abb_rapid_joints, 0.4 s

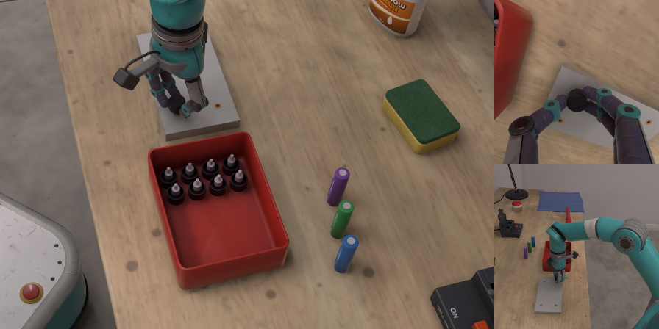R joints 76 37 80 -21 74 -171, 171 -440 41, 0 0 -100, 27 96 0, 14, tips 0 -16 122, 10 13 123, -10 13 123. Torso joints 530. Camera -379 -769 832, 53 21 -82, 47 -88 8
MoveAbsJ [75.9,37.2,79.9,-20.6,74.2,-170.8], vmax, fine, tool0;
g_MoveTo 14.3;
Set_thumb [0.0,-15.7,122.2];
Set_index [9.7,12.9,123.1];
Set_middle [-9.7,13.2,122.6];
Set_torso [530.0];

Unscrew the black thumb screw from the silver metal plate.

MoveAbsJ [75.9,37.3,79.7,-20.6,74.3,-166.8], vmax, fine, tool0;
g_MoveTo 14.1;
Set_thumb [0.0,-16.7,122.2];
Set_index [9.7,13.9,123.1];
Set_middle [-9.7,14.3,122.6];
